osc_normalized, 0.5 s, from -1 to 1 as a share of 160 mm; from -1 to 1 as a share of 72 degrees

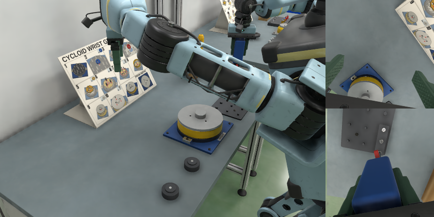R 400 -357 192, 0 -1 -100, 91 41 0, 42. L 618 188 302, 0 0 -100, 60 -80 0, 110. Base. Camera 12 855 688, 46 -70 -54, -84 -54 0

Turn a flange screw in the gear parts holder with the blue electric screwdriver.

[0.003, -0.006, 0.005, 0.000, 0.000, 0.000, 0.42, 0.000, 0.000, 0.000, 0.000, 0.000, 0.000, -0.99, 0.000, 0.000, 0.000]
